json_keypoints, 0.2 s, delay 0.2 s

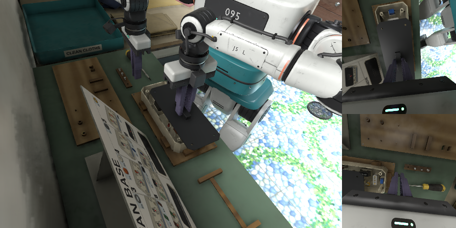R 338 -208 68, 0 0 -100, -33 -94 0, 8. L 373 38 102, 0 0 -100, -94 33 0, 17. Base. Camera 765 289 583, -54 -40 -74, -67 74 9
{"right": {"points": [337.7, -208.3, 188.2, 342.6, -194.7, 68.3, 333.2, -221.2, 68.2]}, "left": {"points": [373.0, 37.4, 221.8, 355.2, 43.8, 101.9, 390.5, 31.6, 101.8]}, "base": [0.0, 0.0, 0.000]}

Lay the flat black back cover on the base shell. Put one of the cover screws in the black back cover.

{"right": {"points": [334.9, -196.5, 189.2, 338.5, -186.5, 69.2, 331.8, -205.5, 69.1]}, "left": {"points": [358.1, -4.7, 220.5, 348.6, -1.7, 100.5, 367.4, -8.2, 100.5]}}
